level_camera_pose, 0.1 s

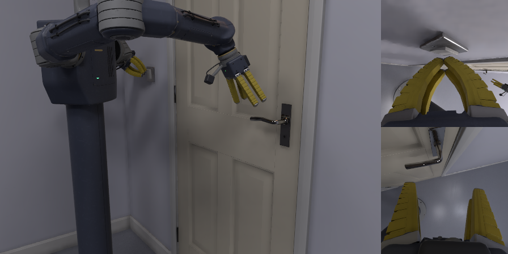R 191 146 1058, 45 89 6, 26 -6 -96, 110. L -265 93 1904, 81 58 -7, 49 -74 -46, 0. Camera 1241, 0 21 98, 100 1 0
R548537515545589506526494404110 L434523726581558493549426454000

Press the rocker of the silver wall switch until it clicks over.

L436524726581558493549426454000
